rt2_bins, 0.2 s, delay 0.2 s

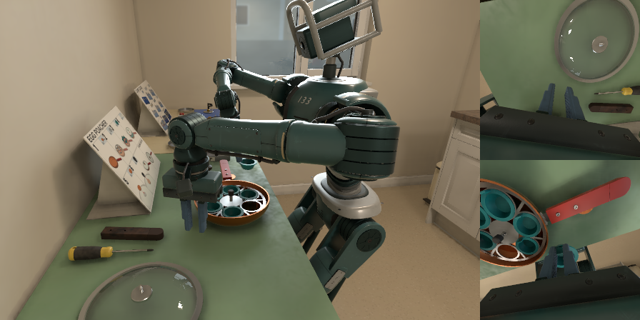R 290 -93 125, -21 3 -98, -15 -99 0, 13. L 442 329 147, 0 0 -100, 93 -36 0, 21. Base. Camera 420 859 514, -13 -91 -38, -99 14 0

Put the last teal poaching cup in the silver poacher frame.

0 132 171 119 129 129 129 255 128 128 128 128 128 128 207 128 128 128
